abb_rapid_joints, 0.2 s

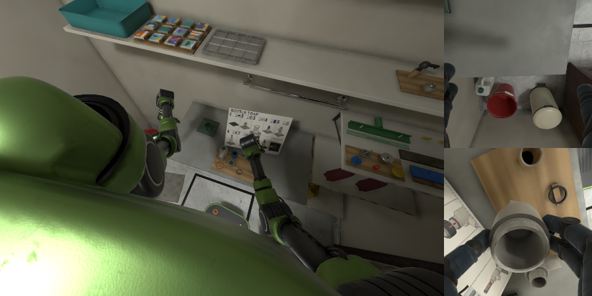R joints -37 16 74 -30 -64 -127, 530 61 168, -3 0 -100, -99 16 3, 50, tips 0 -34 145, 12 33 147, -12 33 147. L joints 41 32 54 -28 -115 -46, 442 594 198, 0 0 -100, -100 0 0, 126, tips 0 75 145, 12 -74 147, -12 -74 147. Torso joints 843. Base. Camera 91 32 1029, 41 20 -89, 45 -89 0
T_ROB_R: MoveAbsJ [-37.1,16.0,73.5,-30.0,-64.2,-126.6], vmax, fine, tool0;
T_ROB_R: g_MoveTo 49.5;
T_ROB_R: Set_thumb [0.0,-33.6,145.1];
T_ROB_R: Set_index [11.5,33.4,146.7];
T_ROB_R: Set_middle [-11.5,32.7,146.6];
T_ROB_L: MoveAbsJ [40.8,31.8,53.9,-27.7,-115.3,-46.1], vmax, fine, tool0;
T_ROB_L: g_MoveTo 126.1;
T_ROB_L: Set_thumb [0.0,75.2,145.4];
T_ROB_L: Set_index [11.5,-74.1,146.5];
T_ROB_L: Set_middle [-11.5,-74.1,146.5];
Set_torso [843.5];
Set_base [0.0,0.0,0.0];

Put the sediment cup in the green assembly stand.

T_ROB_R: MoveAbsJ [-37.4,16.3,73.1,-30.3,-64.3,-126.3], vmax, fine, tool0;
T_ROB_R: g_MoveTo 34.6;
T_ROB_R: Set_thumb [0.0,-11.6,139.1];
T_ROB_R: Set_index [11.5,13.7,141.9];
T_ROB_R: Set_middle [-11.5,14.1,142.6];
T_ROB_L: MoveAbsJ [41.0,32.4,52.7,-27.6,-114.8,-46.1], vmax, fine, tool0;
Set_base [2.2,8.9,0.0];
